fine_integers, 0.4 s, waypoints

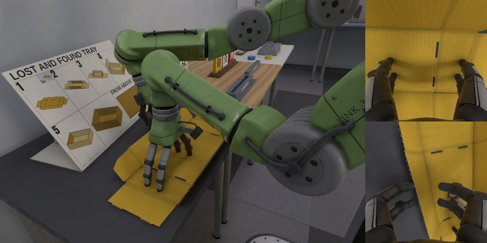R 501 -37 804, -29 -9 -95, -94 22 26, 42, tips 18 -28 130, 18 30 130, -18 30 131, -18 -30 130. L 409 91 774, 1 0 -100, 3 100 0, 126, tips 18 74 146, 18 -74 147, -18 -74 147, -18 74 147. Base. Camera 146 481 1169, 43 -76 -49, -88 -46 -5
50147,-3701,80445,17998,-22126,-1641,4203,1839,-2807,12964,1842,2996,13030,-1842,3010,13097,-1842,-2985,13024,40896,9091,77443,406,31341,-8,12610,1839,7445,14644,1842,-7403,14660,-1842,-7361,14667,-1842,7389,14663,0,0,0

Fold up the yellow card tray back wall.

48889,-4337,80126,19414,-18937,-146,2780,1840,-2392,13044,1842,2951,13040,-1842,3034,13105,-1842,-2937,13034,40594,9511,75452,135,31428,640,11785,1827,6737,14897,1842,-5733,15211,-1842,-6542,14975,-1842,6777,14931,-17,4,-3
